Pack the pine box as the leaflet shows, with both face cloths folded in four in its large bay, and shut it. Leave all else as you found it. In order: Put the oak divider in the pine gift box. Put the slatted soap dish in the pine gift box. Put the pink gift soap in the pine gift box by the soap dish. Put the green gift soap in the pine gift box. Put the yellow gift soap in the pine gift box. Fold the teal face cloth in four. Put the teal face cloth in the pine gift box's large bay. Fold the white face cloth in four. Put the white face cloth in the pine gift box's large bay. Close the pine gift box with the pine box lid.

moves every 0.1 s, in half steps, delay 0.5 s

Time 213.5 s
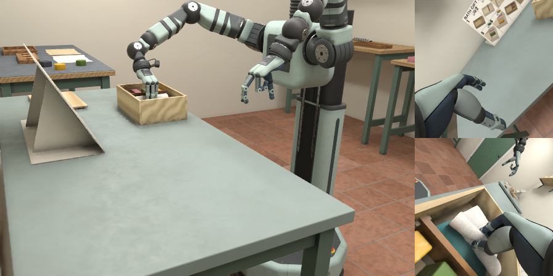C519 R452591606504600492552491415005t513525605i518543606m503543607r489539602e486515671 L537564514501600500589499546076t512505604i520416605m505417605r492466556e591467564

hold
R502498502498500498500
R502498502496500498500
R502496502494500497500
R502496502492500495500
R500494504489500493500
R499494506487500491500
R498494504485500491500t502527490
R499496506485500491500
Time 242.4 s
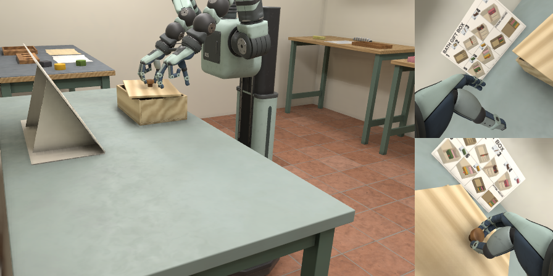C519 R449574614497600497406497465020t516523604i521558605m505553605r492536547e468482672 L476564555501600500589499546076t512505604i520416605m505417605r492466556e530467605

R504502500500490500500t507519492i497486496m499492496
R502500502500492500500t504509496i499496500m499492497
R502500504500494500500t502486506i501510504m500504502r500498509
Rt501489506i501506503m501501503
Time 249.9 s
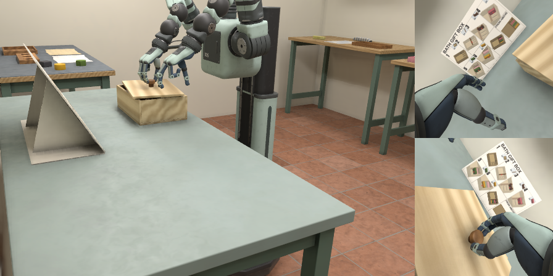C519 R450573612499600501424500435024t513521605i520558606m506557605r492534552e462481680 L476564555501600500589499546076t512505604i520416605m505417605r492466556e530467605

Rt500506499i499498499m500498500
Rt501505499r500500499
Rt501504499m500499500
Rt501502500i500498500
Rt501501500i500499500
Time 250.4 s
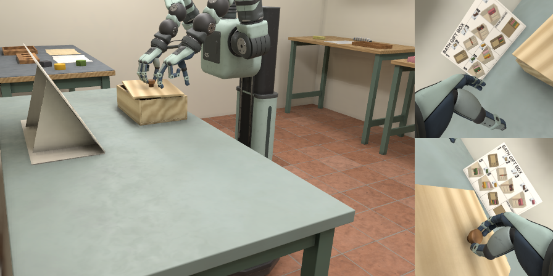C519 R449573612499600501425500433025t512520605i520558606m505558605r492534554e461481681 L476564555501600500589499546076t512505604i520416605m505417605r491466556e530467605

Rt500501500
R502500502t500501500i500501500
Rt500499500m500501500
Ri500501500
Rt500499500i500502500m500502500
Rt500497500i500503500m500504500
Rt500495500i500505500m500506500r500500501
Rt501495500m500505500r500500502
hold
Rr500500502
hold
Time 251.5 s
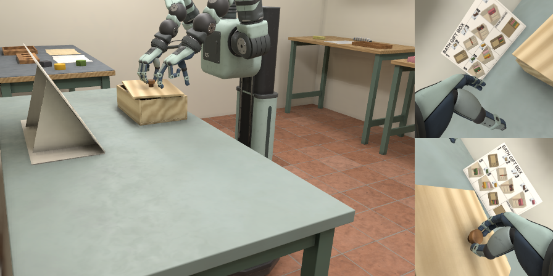C519 R450573612499600501425500434027t512519605i520559606m505558605r492534553e461481681 L476564555501600500589499546076t512505604i520416605m505417605r492466556e530467605

hold
R502502502
R504504500
R506506499
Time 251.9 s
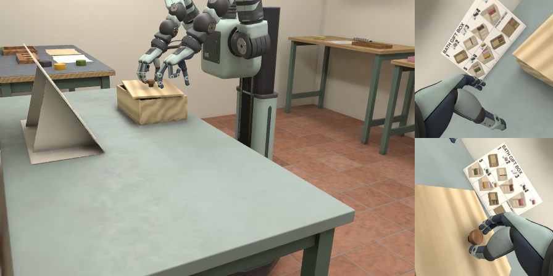C519 R450573612499600501425500434037t513515605i520564606m505564605r492534554e461481681 L476564555501600500589499546076t512505604i520416605m505417605r492466556e530467605

R506504499
R504504502
hold
hold
hold
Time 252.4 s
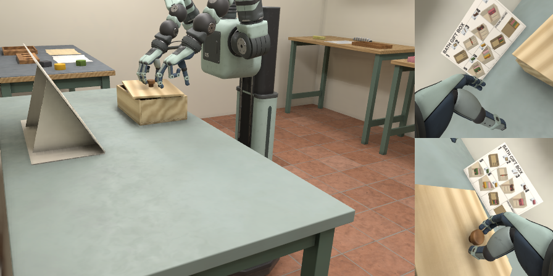C519 R450574612499600501425500434037t513514605i520564606m505564605r492534555e461481680 L476564555501600500589499546076t512505604i520416605m505417605r492466556e530467605

R504500500t500504500i500496500m500497501
Rt500506500i500495500m500496501
R504500500i500494500m500495500
Rt500505500i500494500m500494500
Rt500504500i500494500m500494500
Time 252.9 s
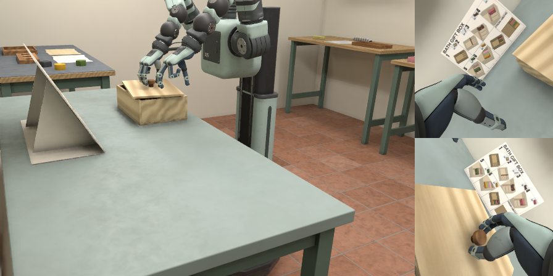C519 R451575612499600501425500434037t513514605i520564606m505564605r492534555e462481679 L476564555501600500589499546076t512505604i520416605m505417605r492466556e530467605

Rt500499500i500496500m500500499
Rt500507498i500497499m500497498r500500499
Rt501514496i499494498m500494497r500500497
Rm500493498
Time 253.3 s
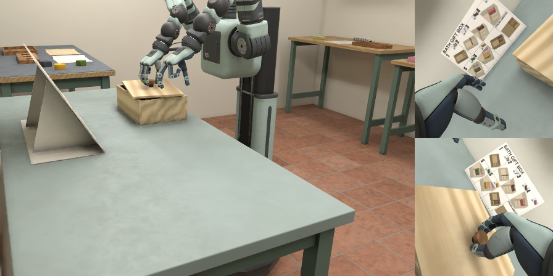C519 R451575611499600501425500434027t513519605i520559606m505560606r492534555e462482679 L476564555501600500589499546076t512505604i520416605m505417605r492466556e530467605

Ri499494498m500493498
Rr500500498
Rm500493498r500500498
Rr500500498
hold
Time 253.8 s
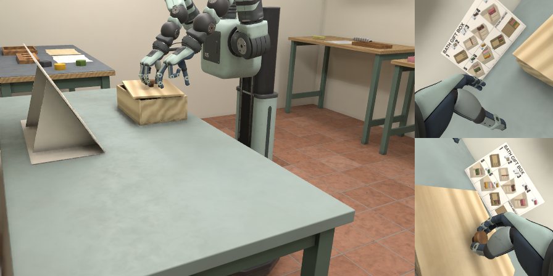C519 R451575611499600501425500434024t513521604i520556606m505559605r492534554e462482678 L476564555501600500589499546076t512505604i520416605m505417605r492466556e530467605

Rr500500498
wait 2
Rr500501498
hold
R500496504
R500492504
R500490502
R500490502t501513497i499494499m500492498r500501499
R500488502498498500500t501515496i499493498m500491497
R500488504500496500500t501517495i499492498
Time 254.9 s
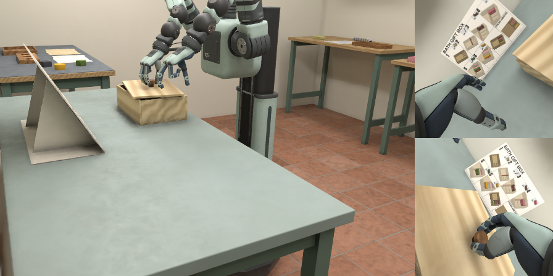C519 R451575611499600501425500433023t513522604i520556605m505558605r492535548e462482678 L476564555501600500589499546076t512505604i520416605m505417605r492466556e530467605

R500490504500494500500t501518495m500490497
R498490504500492500500
R498492504500490500500
R498494504500490500500
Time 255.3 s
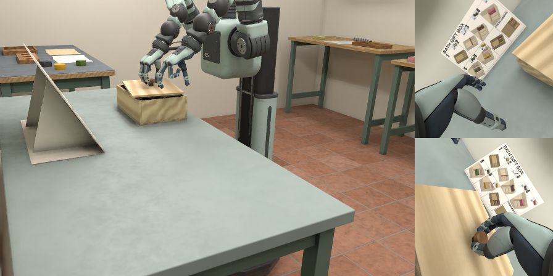C519 R451574611499600501425500434023t513522604i520556605m505558605r492536547e462481679 L476564555501600500589499546076t512505604i520416605m505417605r492466556e530467605

R498496504500490500500
R498496504498492500500
R500498504498492500500
R500498504500494500500
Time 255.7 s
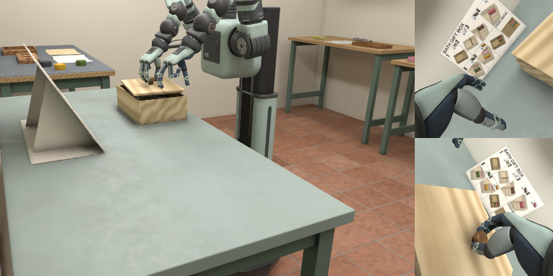C519 R451573611499600500428500431022t513522604i520555605m505558606r492536546e461480681 L476564555501600500589499546076t512505604i520416605m505417605r492466556e530467605

R500496504500494500500
R500496504
R500498504500498500500
R500498504500498500500
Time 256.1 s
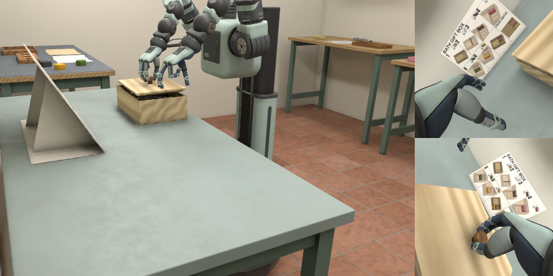C519 R450572612499600500433500426022t513522604i520555605m505558606r492536546e459480684 L476564555501600500589499546076t512505604i520416605m505417605r492466556e530467605

hold
hold
hold
R504498502
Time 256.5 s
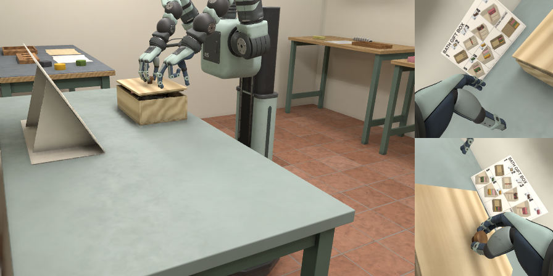C519 R450572612499600500436500423022t513522604i520555605m505558606r492536546e458481685 L476564555501600500589499546076t512505604i520416605m505417605r492466556e530467605

R508500501
R508502501
R506502501
R504502502t502517495m499489496
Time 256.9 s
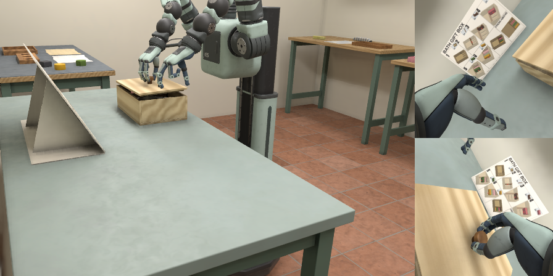C519 R450572612500600500437500422022t513522604i520555605m505558606r492536546e458481685 L476564555501600500589499546076t512505604i520416605m505417605r492466556e530467605

R502502504
R500502504
R498500504
R496498504
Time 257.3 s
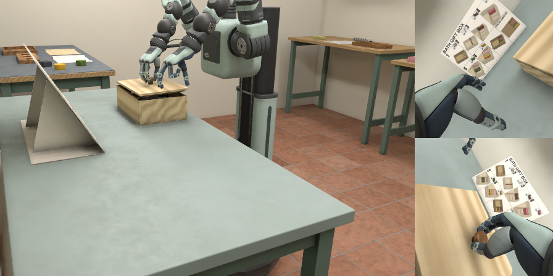C519 R451573612500600500437500422022t513522604i520555605m505558606r492536546e458481684 L476564555501600500589499546076t512505604i520416605m505417605r492466556e530467605

R494496505
R494496505
R496496504
hold
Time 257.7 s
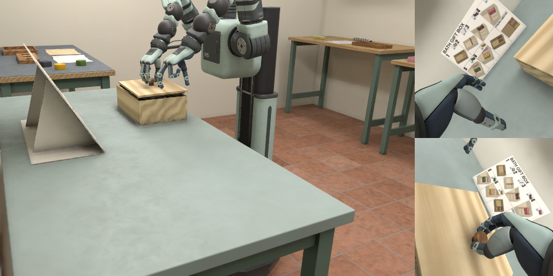C519 R451574612500600500437500422022t514522604i520555605m504558606r492536546e458481684 L476564555501600500589499546076t512505604i520416605m505417605r492466556e530467605

hold
hold
hold
R500498502500498500500
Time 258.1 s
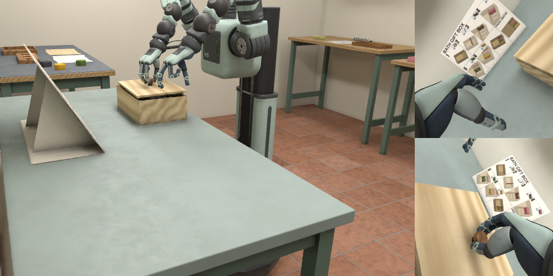C519 R450574612500600500437500422022t514522604i520555605m504558606r492536546e458481684 L476564555501600500589499546076t512505604i520416605m505417605r492466556e530467605

R500498502500496500500t500517495m501490495
R500498502500496500500
R500496502500496500500
R500496502500496500500
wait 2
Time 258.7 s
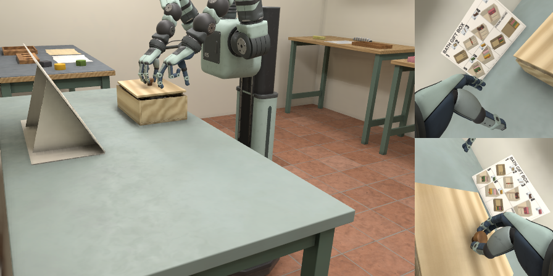C519 R450574612500600500437500422022t514522604i520555605m504558606r492536546e457481685 L476564555501600500589499546076t512505604i520416605m505417605r492466556e530467605

hold
hold
hold
hold
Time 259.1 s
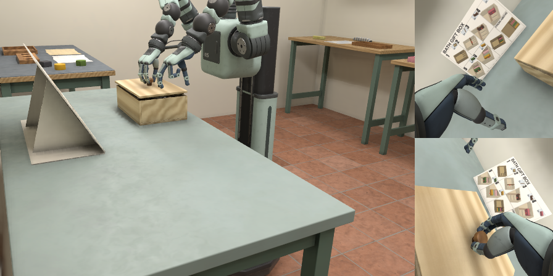C519 R449574612500600500439500421022t513522604i520555605m505558605r492536546e456482685 L476564555501600500589499546076t512505604i520416605m505417605r492466556e530467605

hold
hold
hold
hold
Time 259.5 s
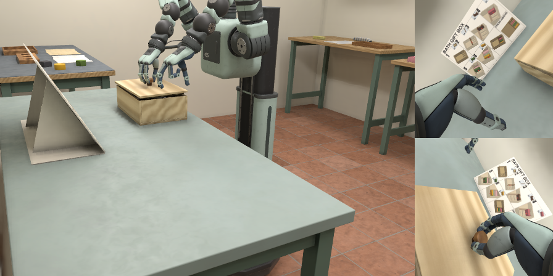C519 R449574612500600501440500420022t513522604i520555605m506558605r492536546e456482685 L476564555501600500589499546076t512505604i520416605m505417605r492466556e530467605

hold
hold
hold
R504496502498502502500
hold
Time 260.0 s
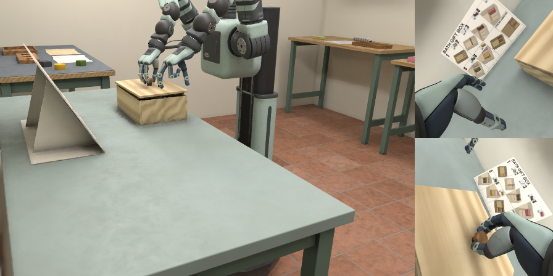C519 R449574612500600500440500420022t513522604i520555605m506558605r492536546e456482685 L476564555501600500589499546076t512505604i520416605m505417605r492466556e530467605

R504496504498504502500
R504496504
R504496502500502502500
R502498502500502502500
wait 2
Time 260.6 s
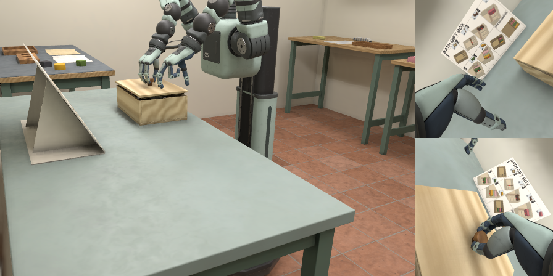C519 R450574612499600500439499421022t513522604i520555605m506558605r492536546e457481685 L476564555501600500589499546076t512505604i520416605m505417605r492466556e530467605

R502496504
hold
hold
hold
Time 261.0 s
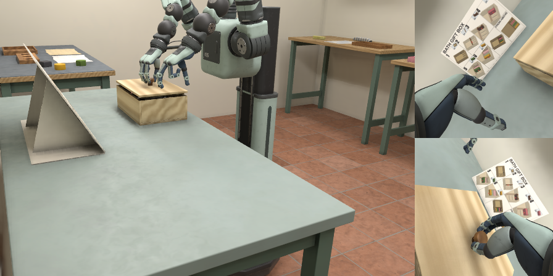C519 R450574612498600500437498422022t513522604i520555605m506558605r492536546e458481684 L476564555501600500589499546076t512505604i520416605m505417605r492466556e530467605

R500498502500502500500e492506499
Re492506499
R500500502
hold
R500500504
R500500504
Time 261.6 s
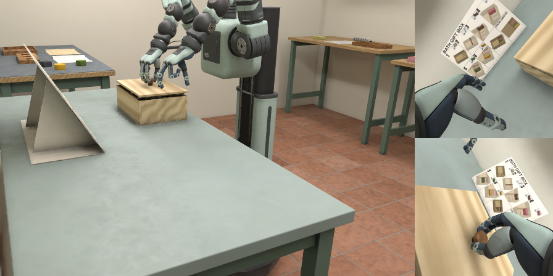C519 R450573612498600500437498422022t513522604i520555605m506558605r492536546e459481684 L476564555501600500589499546076t512505604i520416605m505417605r492466556e530467605

R500502504
Rt502517495
R500500502
hold
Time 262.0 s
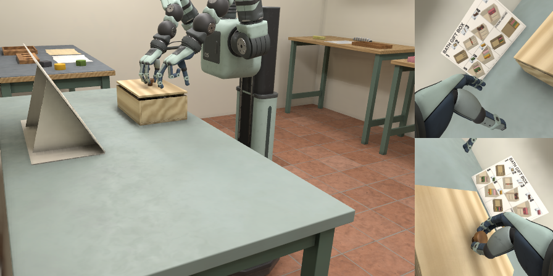C519 R450574612498600500437498423022t513522604i520555605m506558605r492536546e458482684 L476564555501600500589499546076t512505604i520416605m505417605r492466556e530467605

hold
hold
hold
R502500504
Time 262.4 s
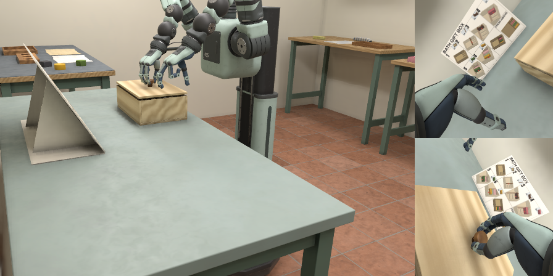C519 R450575612498600500437498423022t513522604i520555605m506558605r492536546e457482683 L476564555501600500589499546076t512505604i520416605m505417605r492466556e530467605

hold
R502502502
R500502502
R500504502
R502502504
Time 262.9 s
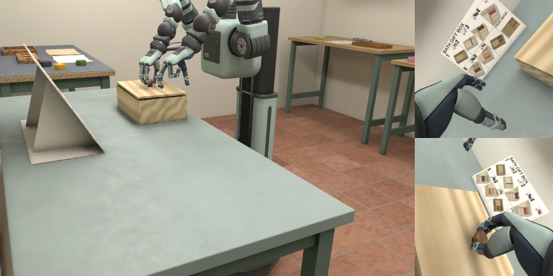C519 R450575612498600500437498423022t514522604i520555605m506558605r492536546e457482683 L476564555501600500589499546076t512505604i520416605m505417605r492466556e530467605

R502502504
hold
hold
hold
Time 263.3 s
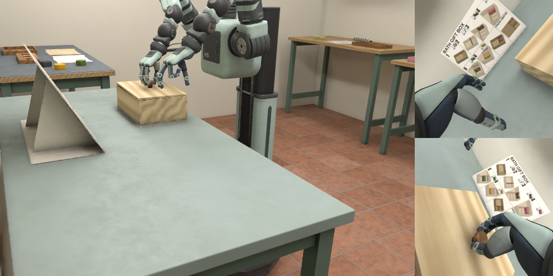C519 R450576612498600500437498423022t513522604i520555605m506558605r492536546e457482683 L476564555501600500589499546076t512505604i520416605m505417605r492466556e530467605

hold
R502502502t501509498i499496499m500495499
Rt500499500i500499500m500499500
Ri500501500m500501500
Ri500501500
R500500504t500499500i500501500m500501500
Ri500501500m500501500
Rt500495500i500506500m500505500
Rt500492500i500511500m500509500r500499504
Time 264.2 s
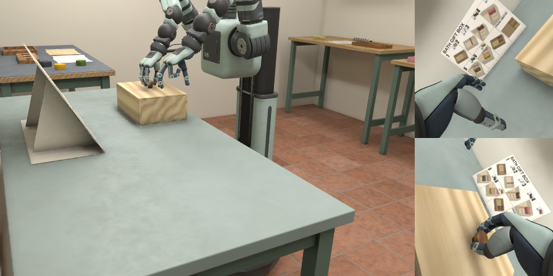C519 R450576612497600500437498423023t513521604i520555605m506559605r492536546e457483682 L476564555501600500589499546076t512505604i520416605m505417605r492466556e530467605

Rt500490500i499513500m500510500r500498506
Rt499489500i499512500m500510500r500498506
Rt499489500i499510500m500510500r500499505
Rt500488500i500510500m500511500
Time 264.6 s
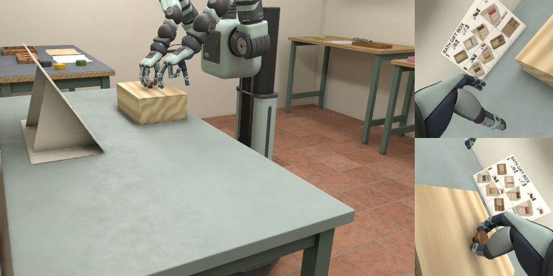C519 R450577612498600500437498423026t513520604i521557605m506561605r492536546e457483682 L476564555501600500589499546076t512505604i520416605m505417605r492466556e530467605

Rt500488500i500510500m500511500r500500502
Rt500489499i500511499m500511499
Rt500491499i500508499m500508500
Ri500505499
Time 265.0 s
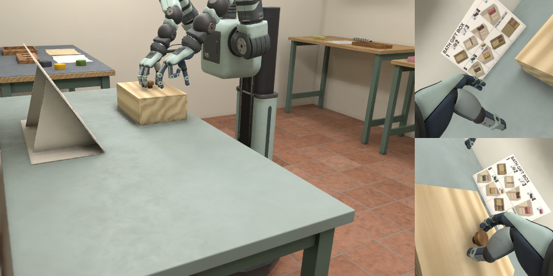C519 R450577612498600500437498423052t513508605i520572605m506573605r492534552e457483682 L476564555501600500589499546076t512505604i520416605m505417605r492466556e530467605

hold
hold
hold
hold
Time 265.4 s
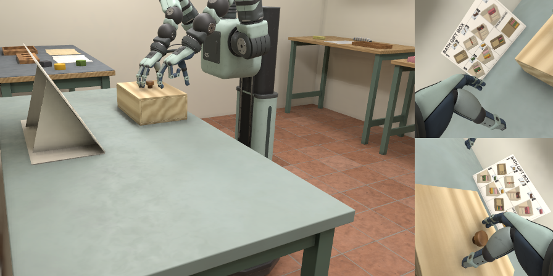C519 R450577612498600500437498423077t512495605i520584605m506585605r492534555e457483682 L476564555501600500589499546076t512505604i520416605m505417605r492466556e530467605

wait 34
R500496502
R502494502
R502490502
R502484504
R500476504
R500468502
R500458502
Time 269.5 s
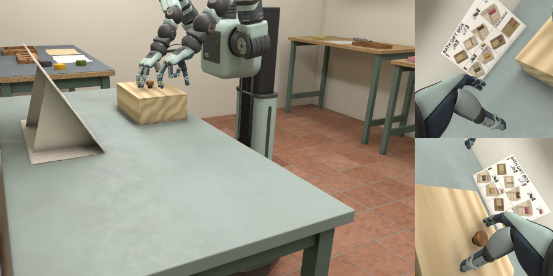C519 R450576612498600500437498423081t513490603i520589604m506590606r492534555e457483682 L476564555501600500589499546076t512505604i520416605m505417605r492466556e530467605

R500450502
R500448502
R502448502
R502450502
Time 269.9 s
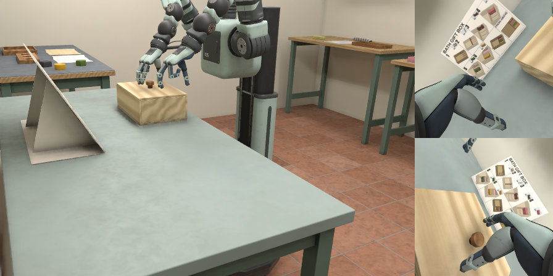C519 R450573612498600500437498423081t513490603i520589604m506590606r492534555e458481684 L476564555501600500589499546076t512505604i520416605m505417605r492466556e530467605

R502456502
R502470502
R500480502
R500490504500498500500
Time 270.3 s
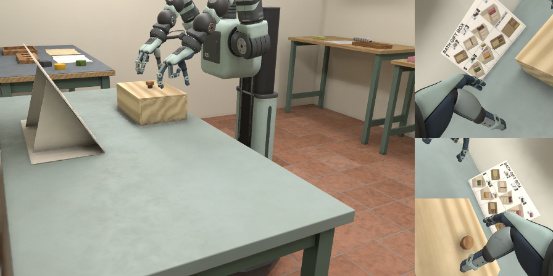C519 R450563612498600500437498423081t513490603i520589604m506590606r492534555e460478689 L476564555501600500589499546076t512505604i520416605m505417605r492466556e530467605

hold
hold
R500498502
hold
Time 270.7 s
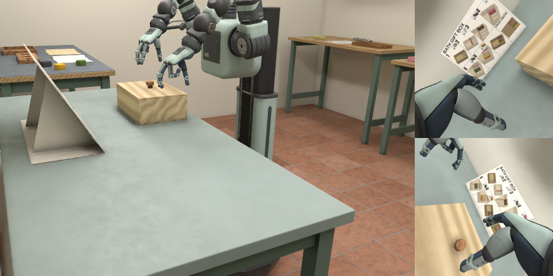C519 R450555612498600500437498423081t513490603i520589604m506590606r492534555e463475693 L476564555501600500589499546076t512505604i520416605m505417605r492466556e530467605

hold
B495500500
B484500500
B470500500
B457500500
B447500500
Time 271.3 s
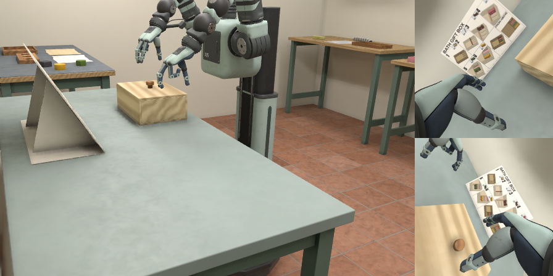C519 R450554612498600500437498422081t513490603i520589604m506590606r492534555e463475694 L476564555501600500589499546076t512505604i520416605m505417605r492466556e530467605

B439500500
B436500499
B437500499
B441500500
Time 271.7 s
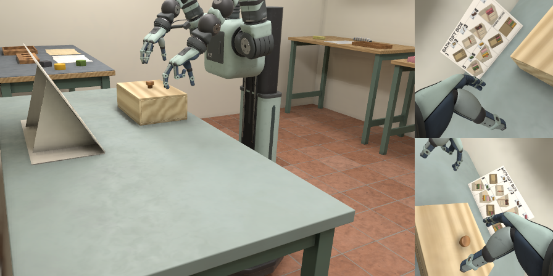C519 R456555616498600500437499422081t513490603i520589604m506590606r492534555e468475697 L483564558501600501589499546076t512505604i520416605m505417605r492466556e536467608

B449500500
B459500500
B472500500
B487500500
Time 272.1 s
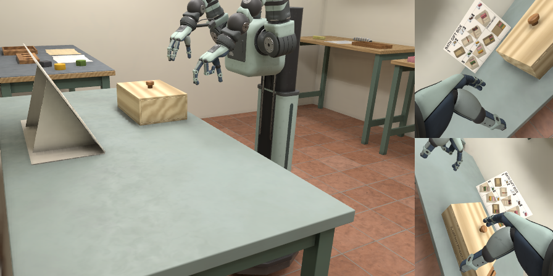C519 R480554628497600500437498422081t513490603i520589604m506590606r492534555e490475708 L506563571500600500589500546076t512505604i520416605m505417605r492466556e557467619

hold
hold
hold
hold
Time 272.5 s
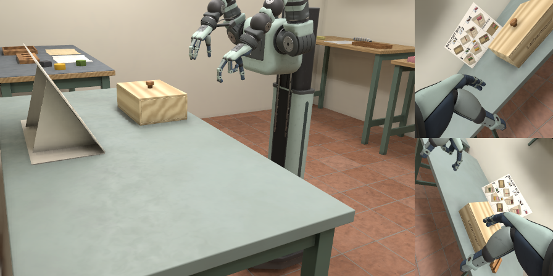C519 R498554638497600500437498422081t513490603i520589604m506590606r492534555e509475718 L524563580500600500589500546076t512505604i520416605m505417605r492466556e575467629

hold
hold
hold
hold
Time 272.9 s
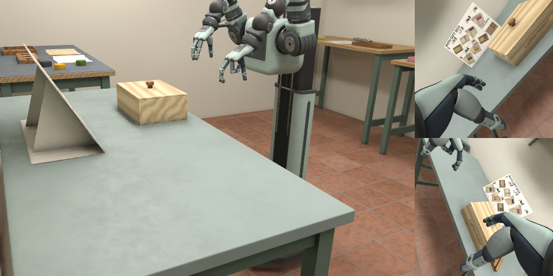C519 R498554638498600500437498422081t513490603i520589604m506590606r492534555e512475719 L524564580501600500589499546076t512505604i520416605m505417605r492466556e578467630

R500500502
hold
hold
hold
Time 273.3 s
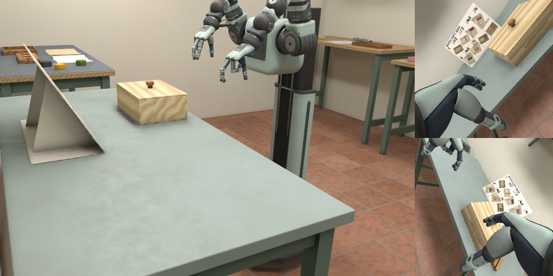C519 R499554638497600500437498422081t513490603i520589604m506590606r492534555e512475720 L525563581500600500589500546076t512505604i520416605m505417605r492466556e579467631

hold
hold
hold
hold
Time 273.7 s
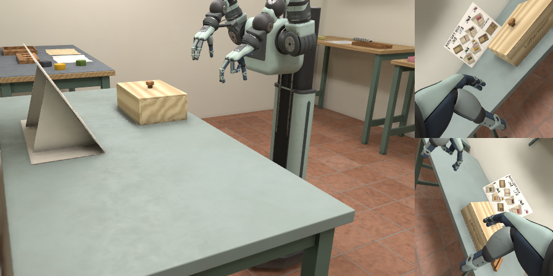C519 R499554638498600500437498422081t513490603i520589604m506590606r492534555e512475720 L525564581501600500589499546076t512505604i520416605m505417605r492466556e578467630

hold
hold
hold
hold
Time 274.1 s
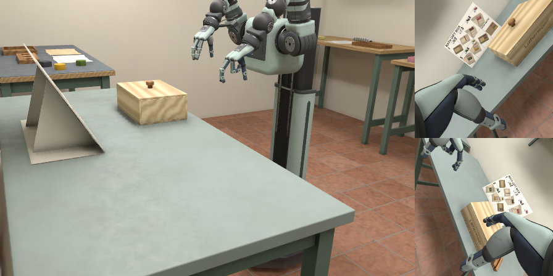C519 R499554638498600500437498422081t513490603i520589604m506590606r492534555e512475719 L525564581501600500589499546076t512505604i520416605m505417605r492466556e578467630

hold
hold
hold
hold
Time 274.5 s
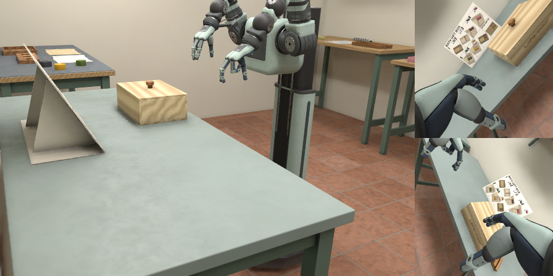C519 R499554638498600500437498422081t513490603i520589604m506590606r492534555e512475719 L525564581501600500589499546076t512505604i520416605m505417605r492466556e578467630

hold
hold
hold
hold
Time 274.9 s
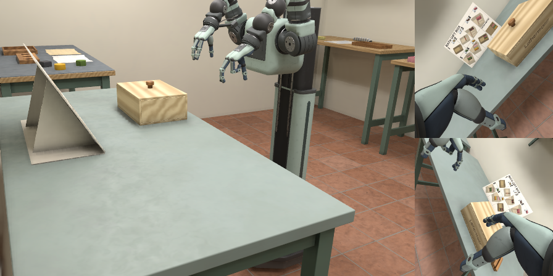C519 R499554638498600500437498422081t513490603i520589604m506590606r492534555e512475719 L525564581501600500589499546076t512505604i520416605m505417605r492466556e578467630

done
